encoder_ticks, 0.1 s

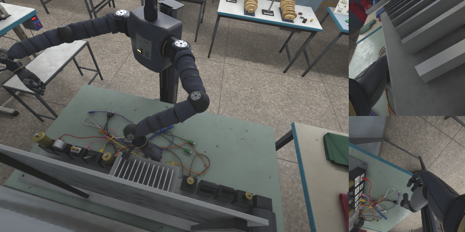R joints 85 29 -80 28 -67 98 -103, 655 -243 155, -24 91 -34, 9 -33 -94, 10, tips 18 29 107, 18 65 108, 6 43 74, -10 41 66, -22 40 59. L joints 91 56 -113 92 -116 97 -22, 520 451 35, 18 8 -98, 41 -91 0, 0, tips 17 -37 106, 18 -57 108, 6 -45 62, -10 -42 56, -22 -41 51. Torso joints 662. Base. Camera 685 677 862, -46 -34 -82, -65 76 5
3019,2374,1139,2370,1290,3166,877,10,18,29,107,18,65,108,6,43,74,-10,41,66,-22,40,59,3085,2682,764,3093,728,3151,1793,0,17,-37,106,18,-57,108,6,-45,62,-10,-42,56,-22,-41,51,662,0,0,2048

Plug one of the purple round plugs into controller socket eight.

3020,2362,1138,2348,1289,3170,868,11,17,28,106,18,66,108,6,44,74,-10,41,66,-22,40,59,3082,2674,765,3072,728,3143,1780,0,20,-54,95,22,-40,96,6,-44,63,-11,-42,57,-21,-41,51,662,0,0,2048
